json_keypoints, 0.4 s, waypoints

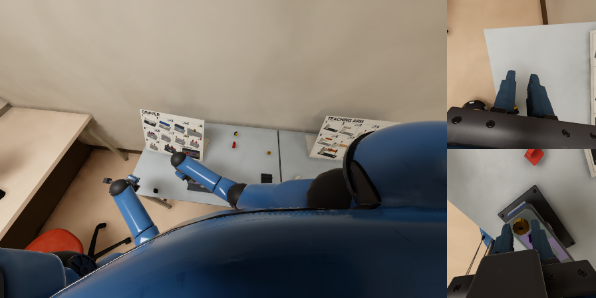R 433 98 110, 0 0 -100, 63 -77 0, 30. L 468 397 127, 43 20 -88, 72 -66 20, 21. Base. Head -16 60. Camera 94 -18 948, 48 -13 -87, -27 -96 0
{"right": {"points": [433.1, 97.4, 230.2, 417.8, 116.9, 110.2, 449.2, 78.5, 110.2]}, "left": {"points": [416.9, 373.0, 232.8, 483.1, 383.3, 131.2, 453.6, 410.3, 122.9]}, "base": [0.0, 0.0, 0.000], "head": [-0.273, 1.051]}

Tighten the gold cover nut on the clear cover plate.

{"right": {"points": [432.8, 97.8, 229.7, 408.4, 96.5, 109.7, 457.8, 98.8, 109.8]}, "left": {"points": [416.6, 373.9, 233.2, 482.6, 383.1, 131.3, 453.5, 410.7, 123.2]}, "base": [0.0, 0.1, 0.000]}
